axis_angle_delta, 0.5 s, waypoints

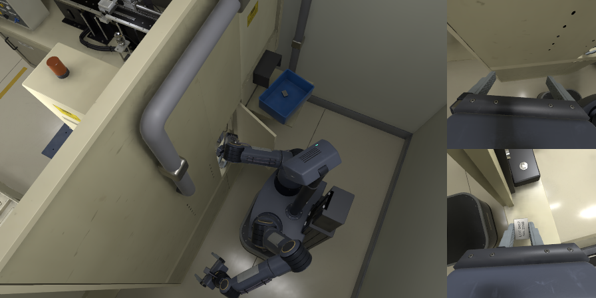R 484 -119 39, 10 47 -88, 98 -19 1, 29. L 239 453 368, 68 -13 -72, -19 -98 -1, 110. Camera 37 432 1919, 24 -32 -92, -88 -46 -7

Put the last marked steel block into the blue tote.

right position: -6.8 0.5 3.8; rotation: -0.10 -0.03 -0.99 33.9; gripper: 0.0
left position: 0.0 0.0 0.0
